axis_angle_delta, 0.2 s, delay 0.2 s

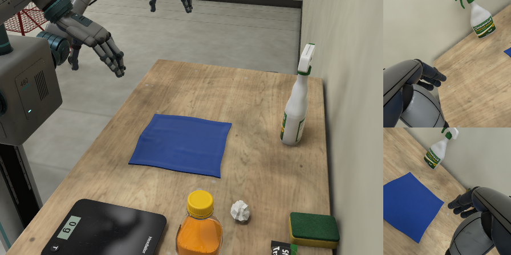R 416 -120 1143, 0 0 -100, 100 9 0, 93, tips 15 -10 122, 21 103 119, 4 105 123, -13 105 119, -28 101 98. L 478 285 1158, 0 0 -100, -100 -9 0, 93, tips 15 10 122, 21 -103 119, 4 -105 123, -13 -106 119, -28 -102 98. Camera 805 -831 1529, -18 79 -58, 97 23 0

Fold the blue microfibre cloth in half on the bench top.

right position: 1.5 0.0 -0.9; gripper: 7.6; thumb: 0.0 1.2 0.0; index: 0.0 -1.1 0.3; middle: 0.0 -1.2 0.0; ring: 0.0 -1.2 0.0; little: 0.0 -0.8 0.4
left position: 1.2 -1.2 -0.9; rotation: 0.03 -0.02 -1.00 0.5; gripper: 7.6; thumb: 0.0 -1.2 0.0; index: 0.0 1.1 0.3; middle: 0.0 1.2 0.0; ring: 0.0 1.2 0.0; little: 0.0 0.8 0.4
